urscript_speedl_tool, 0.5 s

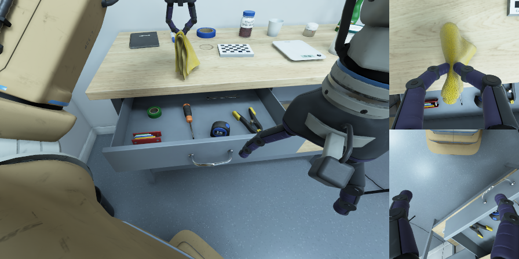R 146 238 121, 0 100 0, -79 0 62, 126, tips 0 -74 146, 0 74 147. L -43 185 631, -2 93 38, 100 0 5, 2, tips 0 7 145, 0 -12 146. Camera 496, 0 74 68, 100 0 0

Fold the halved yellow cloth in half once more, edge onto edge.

speedl(in_tool([0.000, 0.000, 0.000, 0.00, 0.00, 0.00]), a=5) # right
rq_move(0) # right
set_thumb([0.000, 0.000, 0.000]) # right
set_index([0.000, 0.000, 0.000]) # right
speedl(in_tool([0.008, -0.154, -0.032, 0.00, 0.00, 0.00]), a=5) # left
rq_move(255) # left
set_thumb([0.000, 0.000, 0.000]) # left
set_index([0.000, 0.000, 0.000]) # left
